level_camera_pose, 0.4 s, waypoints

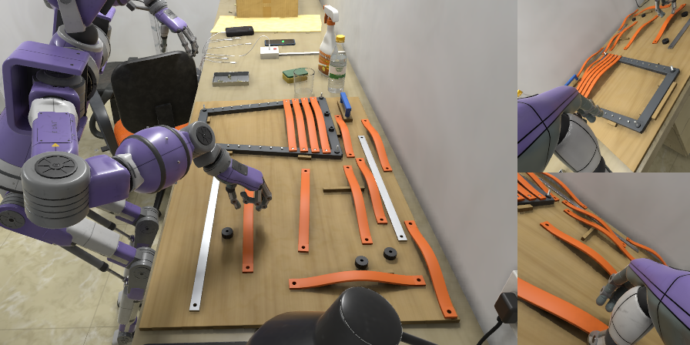R -44 640 715, 0 100 1, 100 0 1, 34, tips 15 22 124, 24 71 125, 6 72 126, -10 40 66. L -297 494 1346, 0 100 0, -90 0 43, 96, tips 15 12 123, 21 -106 124, 4 -106 125, -13 -107 122. Base. Camera 1479, -2 61 79, 100 3 0
R489660429500600501600500501034t500500500i500500500m500500500r500500500 L426623586500600500410500543096t500500500i500500500m500500500r500500500 B500500500

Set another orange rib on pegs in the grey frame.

R489667428500600500600500500035
